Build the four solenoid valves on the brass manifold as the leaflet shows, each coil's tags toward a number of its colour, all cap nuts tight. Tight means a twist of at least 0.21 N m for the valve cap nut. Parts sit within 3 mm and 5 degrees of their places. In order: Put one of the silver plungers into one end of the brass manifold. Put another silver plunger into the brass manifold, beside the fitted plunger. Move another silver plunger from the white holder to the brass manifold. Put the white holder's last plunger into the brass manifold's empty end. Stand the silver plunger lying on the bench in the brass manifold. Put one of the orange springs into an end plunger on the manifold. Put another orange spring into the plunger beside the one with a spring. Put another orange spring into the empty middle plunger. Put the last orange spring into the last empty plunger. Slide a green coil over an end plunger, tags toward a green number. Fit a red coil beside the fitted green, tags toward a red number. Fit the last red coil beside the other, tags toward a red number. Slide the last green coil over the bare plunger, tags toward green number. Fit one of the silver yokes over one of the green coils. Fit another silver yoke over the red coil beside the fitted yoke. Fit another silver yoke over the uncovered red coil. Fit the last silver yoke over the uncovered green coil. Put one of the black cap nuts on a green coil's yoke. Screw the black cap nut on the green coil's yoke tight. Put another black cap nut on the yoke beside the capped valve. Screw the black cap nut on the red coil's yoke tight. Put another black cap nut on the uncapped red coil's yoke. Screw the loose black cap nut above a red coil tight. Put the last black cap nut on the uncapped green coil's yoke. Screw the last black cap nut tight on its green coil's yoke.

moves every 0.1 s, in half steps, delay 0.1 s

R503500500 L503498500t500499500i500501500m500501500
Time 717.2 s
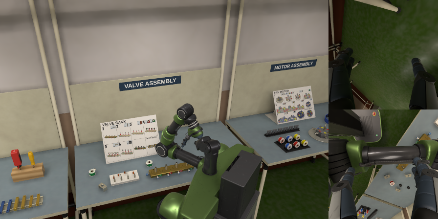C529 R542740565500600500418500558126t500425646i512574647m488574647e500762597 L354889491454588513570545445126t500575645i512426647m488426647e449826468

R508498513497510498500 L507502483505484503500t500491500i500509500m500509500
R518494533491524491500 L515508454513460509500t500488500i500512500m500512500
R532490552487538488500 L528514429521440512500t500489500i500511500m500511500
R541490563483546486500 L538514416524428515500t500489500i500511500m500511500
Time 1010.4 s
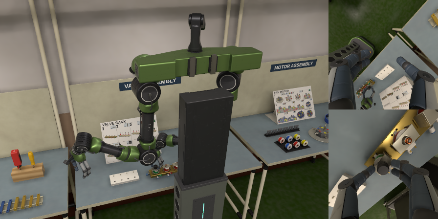C529 R482807606508600496590492457034t500473646i512525646m488525647e574728576 L388746522500600500421500561060t500539645i512462646m488462647e475728539

Rt500505500m500495500
Rt500505500i500495500m500495500
Rt500501500i500495500m500495500
Rt500499500i500495500m500495500
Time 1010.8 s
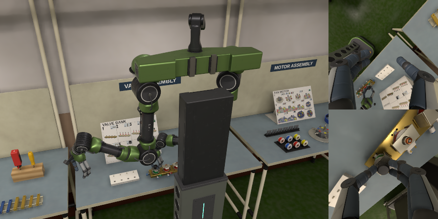C529 R482807606507600496590492457023t500479646i512518647m488518647e574728576 L388746522500600500421500561060t500539645i512462646m488462647e475728539

Ri500495500m500495500
Rt500504499i500499500m500499500
Rt500510497i500497498m500497498
Rt500514495i500493497m500493497
R503500500500508500500t500515495i500491497m500491497
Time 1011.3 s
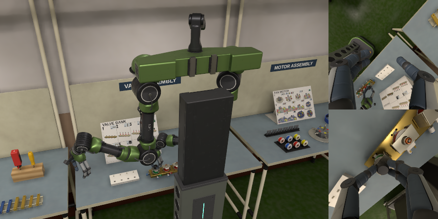C529 R482807606507600496590492457021t500478646i512517647m488516647e574728576 L388746522500600500421500561060t500539645i512462646m488462647e475728539

R503498500500528500500t500513495i500491497m500491497
R504498501500556500500
R504498501500588500500
R504498501500610500500
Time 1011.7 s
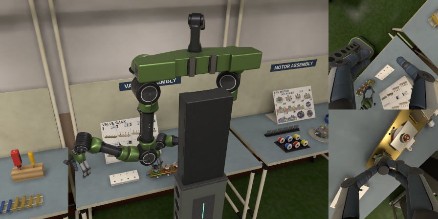C529 R482807606507600495583491444019t500480645i512516646m488516646e573728576 L388746522500600500421500561060t500539645i512462646m488462647e475728539

R504498501501626498500
R504498501501632498500
R504498501503636500500
R506498499503636500500
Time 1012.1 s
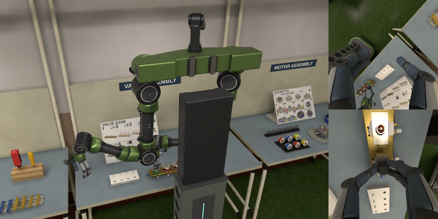C529 R482807606501600490515490402019t500480645i512516646m488516646e565727577 L388746522500600500421500561060t500539645i512462646m488462647e475728539

R504498498501636498500
R504498498501636498500
R504498498501636498500
R505496496501636498500
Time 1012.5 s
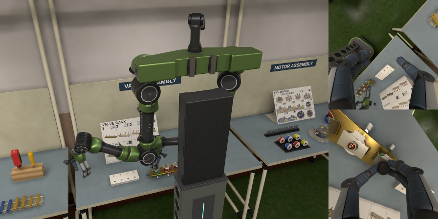C529 R482807606495600493445491417018t500480645i512516646m488516646e557725579 L388746522500600500421500561060t500539645i512462646m488462647e475728539

R505496496498636499500
R504496498498636499500
R504498498498636499500
R502498497500634500500
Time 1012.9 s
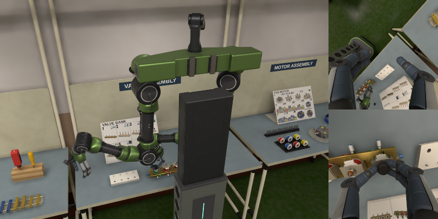C529 R483807606491600499402491485018t500480645i512516646m488516646e549722582 L388746522500600500421500561060t500539645i512462646m488462647e475728539

R502498497500634500500
R501498498498636499500
R501496498498636499500
R501496498499636502500
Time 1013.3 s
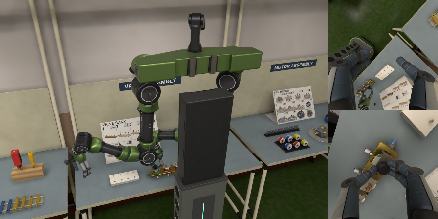C529 R483807606494600507430491570018t500480645i512516646m488516646e551722586 L388746522500600500421500561060t500539645i512462646m488462647e475728539

R500498497499636502500
R500498500499636502500
R500498500499636502500
R500498500500636500500
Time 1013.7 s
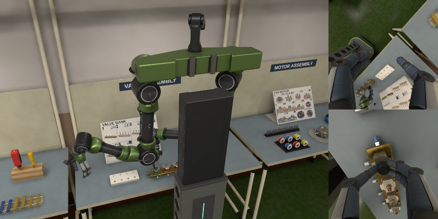C529 R482807606501600509505491599018t500480645i512516646m488516646e559725584 L388746522500600500421500561060t500539645i512462646m488462647e475728539

R500498500502636501500
R502498501502636501500
R502498501500636503500
R502498501500634503500
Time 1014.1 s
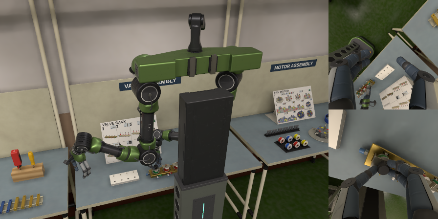C529 R482807606508600505577490563018t500480645i512516646m488516646e568727579 L388746522500600500421500561060t500539645i512462646m488462647e475728539

R502498501502626504500
R503498502503616502500
R502498501503582502500
R502498501502544501500
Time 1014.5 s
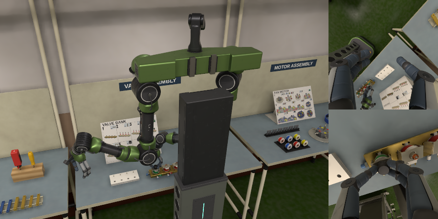C529 R482807606509600499600491500018t500480645i512516646m488516646e573728577 L388746522500600500421500561060t500539645i512462646m488462647e475728539

R503498500502516501500t500511496i500490496m500491496
hold
hold
R503496500500476500500t500510497i500492497m500492497
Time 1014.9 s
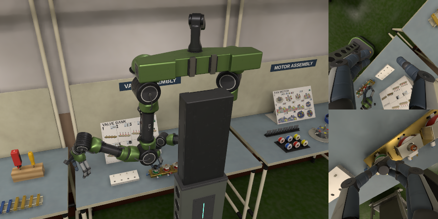C529 R482808606508600498598492480018t500480645i512516646m488516646e574728576 L388746522500600500421500561060t500539645i512462646m488462647e475728539

R503496500500450500500t500504499i500496499m500497499
R503494500500418500500t500499500i500501500m500501500
R503494500500396500500t500498500i500502500m500502500
R502494497500380500500t500498500i500503500m500503500
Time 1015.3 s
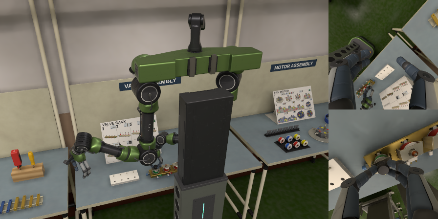C529 R482807606509600501599491513022t500478645i512517646m488517646e572728577 L388746522500600500421500561060t500539645i512462646m488462647e475728539

R502496497500370500500t500497500i500504500m500504500
R502498497499366502500t500495500i500507500m500507500
R501498498497364500500t500495500
R504498498498364499500t500498500m500505500
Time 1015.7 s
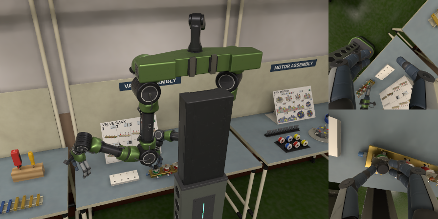C529 R482807606506600507568490573029t500475645i512521646m488521646e567727580 L388746522500600500421500561060t500539645i512462646m488462647e475728539

R504498498498364499500
R506500499498364499500t500501500i500501500
R504500501498364499500
R504498501500364497500
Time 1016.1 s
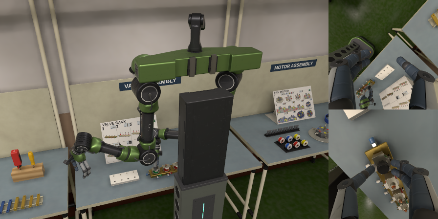C529 R482807606497600509481491598035t500473645i512525646m488525646e555724585 L388746522500600500421500561060t500539645i512462646m488462647e475728539

R503498500501366498500
R503498500501366498500
R503498500501366498500
R503498500501364498500
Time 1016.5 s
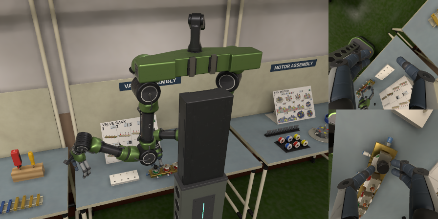C529 R483807606492600505421491560035t500473645i512525646m488526646e550722585 L388746522500600500421500561060t500539645i512462646m488462647e475728539

R504498498501364498500
R504498498501364498500
R503498500501364498500
R502498501501364498500
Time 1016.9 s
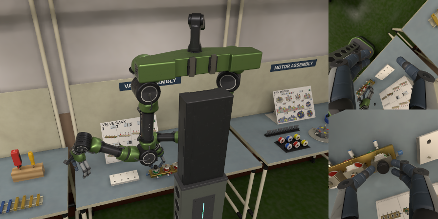C529 R482807606491600498402491482035t500473645i512525646m488526646e550722582 L388746522500600500421500561060t500539645i512462646m488462647e475728539

R503498500503366500500
R503498500502366501500
R503498500502364501500
R501498498502364501500
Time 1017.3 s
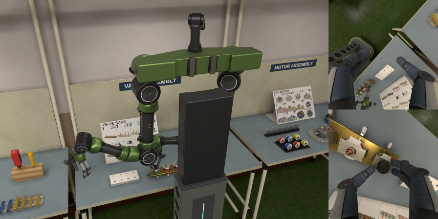C529 R482807606495600492447491416035t500473645i512525646m488526646e557725579 L388746522500600500421500561060t500539645i512462646m488462647e475728539

R501500498502364501500
R501500498502366501500
R500498497500366503500
R498500499500372503500
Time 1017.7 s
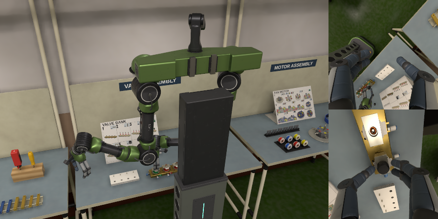C529 R482807606503600491528491404035t500473645i512525646m488526646e567727577 L388746522500600500421500561060t500539645i512462646m488462647e475728539

R498502499500378503500
R500504500500402503500
R499500502500442503500
R502500501500476503500
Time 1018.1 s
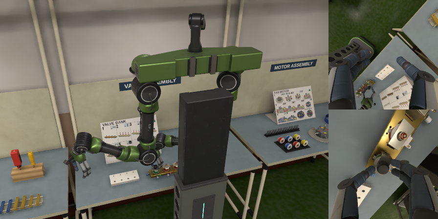C529 R482807606508600496585491448035t500473645i512525646m488526646e573728576 L388746522500600500421500561060t500539645i512462646m488462647e475728539

hold
hold
hold
Rt500505500i500495500m500496500
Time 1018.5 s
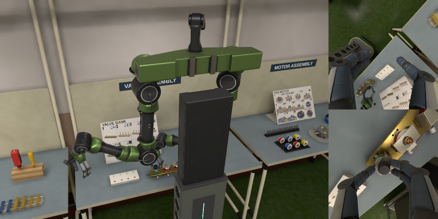C529 R482807606508600497590492457035t500473645i512525646m488526646e573728576 L388746522500600500421500561060t500539645i512462646m488462647e475728539

hold
Rm500496500
Rt500505500i500495500m500496500
Ri500495500m500496500
Rt500504500m500496500
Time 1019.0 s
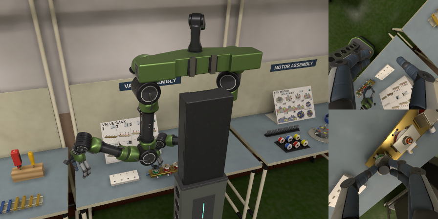C529 R482807606508600497590492457024t500479645i512519646m488521646e573728576 L388746522500600500421500561060t500539645i512462646m488462647e475728539

Rt500499500i500500501m500496500
Ri500501500m500499500
Rt500509497i500493497m500495498
Rt500518493i500486495m500489496
R503498500500508500500i500487496
R503498500500528500500t500518493i500486495m500488496
R506498499500556500500t500517493
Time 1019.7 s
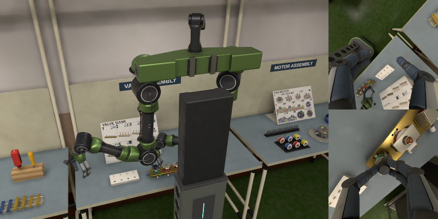C529 R482807606508600496587491452018t500481645i512517646m488517646e573728576 L388746522500600500421500561060t500539645i512462646m488462647e475728539

R506498499500586500500
R506498499500610500500t500520492i500485494m500486495
R506498499500624500500t500522490i500483493m500485494
R506498499500632500500t500524488i500482492m500483493
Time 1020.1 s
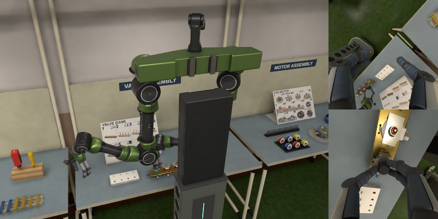C529 R482807606505600492554491416018t500481645i512516646m488517646e571728576 L388746522500600500421500561060t500539645i512462646m488462647e475728539

R506498499501636498500
R507498497501636498500t500524489i500482493
R505498496501636498500
R505498496501636498500
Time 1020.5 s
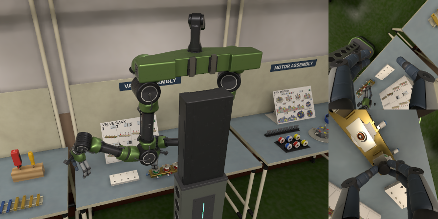C529 R483807606497600491475491404017t500482644i512516646m488517646e562726577 L388746522500600500421500561060t500539645i512462646m488462647e475728539

R505498496500636497500
R505498496500636497500
R503498495498636499500
R502498497498636499500
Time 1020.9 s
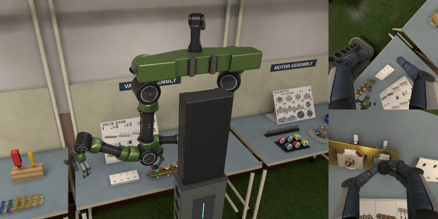C529 R483807606492600496412491454017t500482644i512516646m488517646e553723580 L388746522500600500421500561060t500539645i512462646m488462647e475728539

R502498497498634499500
R502498497498634499500
R501498498498634499500
R501498498497636500500
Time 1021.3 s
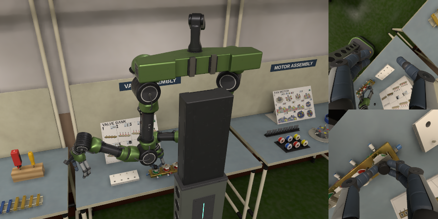C529 R483807606492600504406491533017t500482644i512517646m488517646e549721584 L388746522500600500421500561060t500539645i512462646m488462647e475728539

R500498500497636500500
R500498500497636500500
R500498500499636502500
R500498500499636502500
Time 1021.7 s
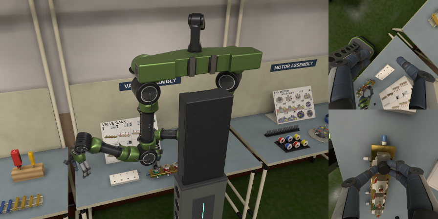C529 R483807605497600508461491592017t500482644i512517646m488517646e552723586 L388746522500600500421500561060t500539645i512462646m488462647e475728539

R502498501499636502500
R500498503499636502500
R500498503500636503500
R503498502500628503500
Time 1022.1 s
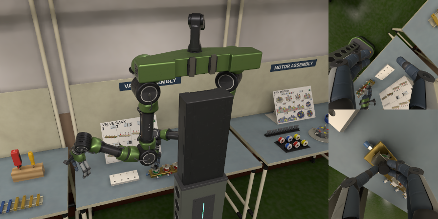C529 R482807605506600507550491586017t500482644i512516646m488517646e563726582 L388746522500600500421500561060t500539645i512462646m488462647e475728539

R503498502500600503500
R503498502500572503500
R503498502502554501500
R504498501502548501500
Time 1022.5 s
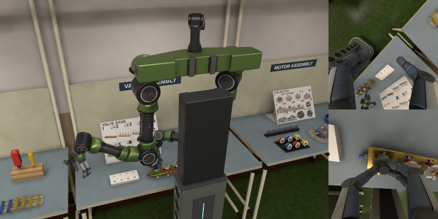C529 R482807606508600503587491549017t500482644i512516646m488516646e569727579 L388746522500600500421500561060t500539645i512462646m488462647e475728539

R506498502502546501500
R506498502502546501500
R506498502502544501500
R504498501502544501500
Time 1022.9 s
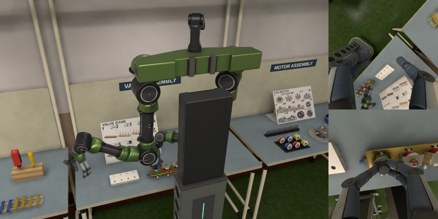C529 R482807606509600501596491526017t500482644i512516646m488516646e571727578 L388746522500600500421500561060t500539645i512462646m488462647e475728539

R504500501502544501500
R504500501502546501500
R504498501502546501500
R504498501500540500500
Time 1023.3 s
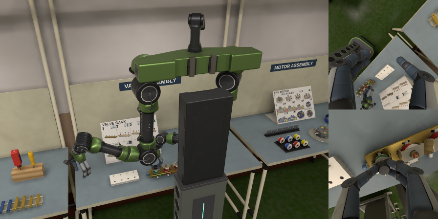C529 R482808606508600499600492499017t500482644i512516646m488516646e573728577 L388746522500600500421500561060t500539645i512462646m488462647e475728539

R504498501501526498500
hold
hold
R504498501502500501500
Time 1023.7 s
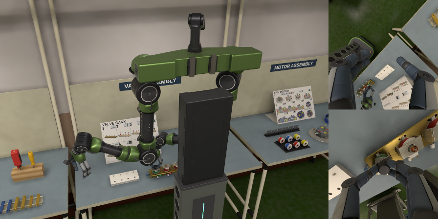C529 R482808606509600498598491484017t500482644i512516646m488517646e573728577 L388746522500600500421500561060t500539645i512462646m488462647e475728539

hold
hold
R504498501502478501500t500515494i500488495m500488495
R506496499500452500500t500504499i500497499m500497499
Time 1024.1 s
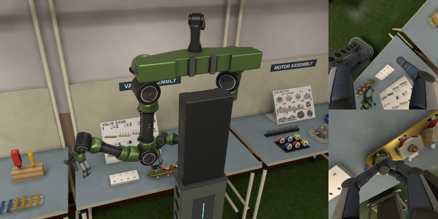C529 R482807606508600498598491485017t500482644i512516646m488517646e573728577 L388746522500600500421500561060t500539645i512462646m488462647e475728539

R506496499500418500500t500499500i500501500m500501500
R504494498500394500500t500498500i500502500m500503500
R504496498502376501500t500498499i500504500m500504500
R502496497500368503500t500497499i500507500m500506500
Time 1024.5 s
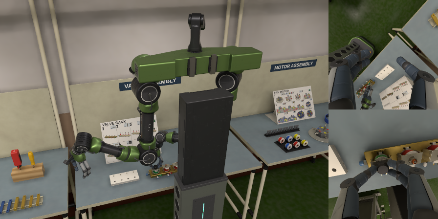C529 R482807606509600503594491533023t500477645i512518646m488518646e572728578 L388746522500600500421500561060t500539645i512462646m488462647e475728539

R502498497499366502500t500496500i500507500m500506500
R502496497497368500500t500495501m500505501
R501500498497368500500t500498501
R503502500498372499500
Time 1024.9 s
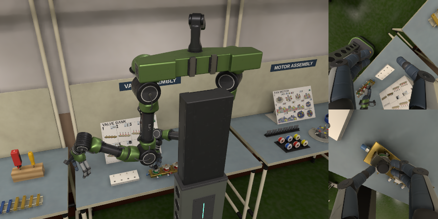C529 R483807605503600508540491591034t500473645i512525646m488524646e564726582 L388746522500600500421500561060t500539645i512462646m488462647e475728539

R503502500498408499500
R504500498498452499500
hold
hold
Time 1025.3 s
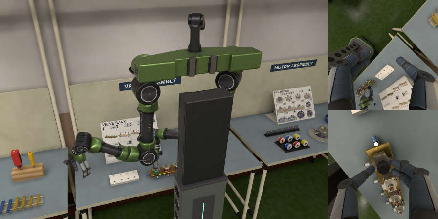C529 R483807605499600508490492599035t500473645i512525646m488525647e557724585 L388746522500600500421500561060t500539645i512462646m488462647e475728539

hold
hold
hold
R500498500
R497498500
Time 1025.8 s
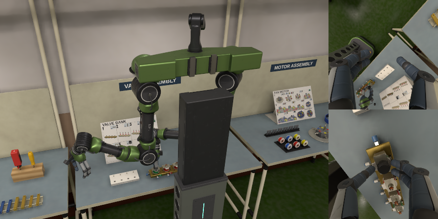C529 R483807605499600508490492599035t500473645i512525646m488525647e557724585 L388746522500600500421500561060t500539645i512462646m488462647e475728539

hold
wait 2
Rt500503500i500497500m500496500
Rt500505500i500495500m500495500
Rt500505500m500495500
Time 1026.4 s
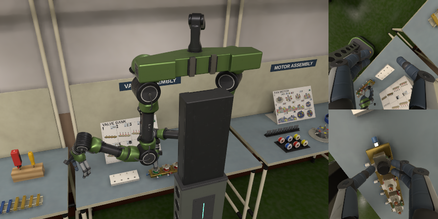C529 R482807606499600508490492599034t500474645i512525646m488525647e556724585 L388746522500600500421500561060t500539645i512462646m488462647e475728539

Rt500505500i500495500m500495500
Rt500505500i500495500m500495500
Rt500499500m500495500
Rt500499500i500495500m500499500
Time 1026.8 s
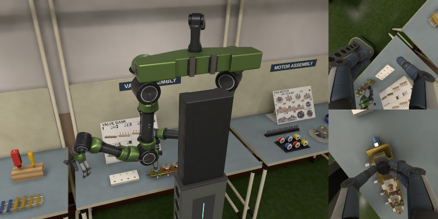C529 R482807606499600508490492599023t500479646i512519646m488519647e556724585 L388746522500600500421500561060t500539645i512462646m488462647e475728539

R503500500i500495500
Rt500505498i500498499m500496498
Rt500515495i500492497m500488496
Rt500523490i500485493m500482493
Rt500523490i500483493m500481493
R503498500500502500500t500517493i500488495m500486495
R503498500500514500500t500516494
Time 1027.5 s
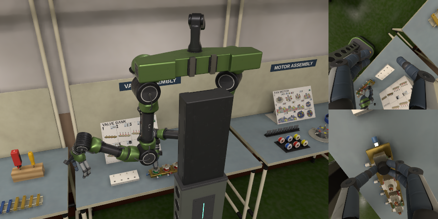C529 R482808605499600508490492599018t500481644i512516646m488516646e556724585 L388746522500600500421500561060t500539645i512462646m488462647e475728539

R503498500502530501500
R503498500502540501500
R503498500500544500500
R501498498500546500500t500518493i500487495m500485494
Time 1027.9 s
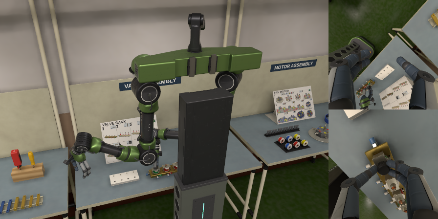C529 R482808606501600509504491600018t500480645i512516646m488516646e558724584 L388746522500600500421500561060t500539645i512462646m488462647e475728539

R501498498500546500500t500520492i500485494m500483494
R503498500502546501500t500519492
R504498498500544503500t500516494i500488495m500486495
R504498498499546502500
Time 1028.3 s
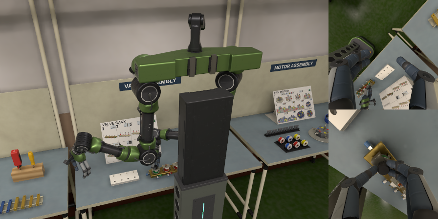C529 R482808606504600508535491593018t500481644i512515646m488516647e562726583 L388746522500600500421500561060t500539645i512462646m488462647e475728539

R503498500500546500500t500519492i500486494m500484493
R503498500500546500500t500521491i500484493m500482492
R504498498502544501500t500523489i500482492m500480491
R504498498502544501500t500523490
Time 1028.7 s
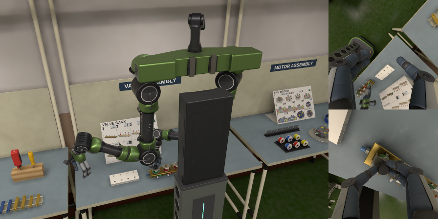C529 R482808606505600507557491582018t500481644i512515646m488516646e565726582 L388746522500600500421500561060t500539645i512462646m488462647e475728539

R504498498500546500500
R502496497500546500500
R502496497500546500500
R502498497502544501500
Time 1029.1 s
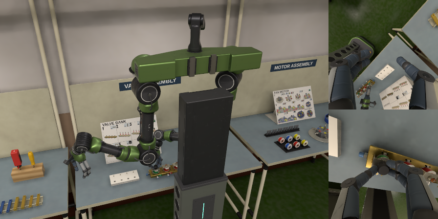C529 R482808606507600505577491563017t500481644i512515646m488516646e568727580 L388746522500600500421500561060t500539645i512462646m488462647e475728539

R504498498502546501500
R504498498502546501500
R501498498499544502500
R501498498500536500500
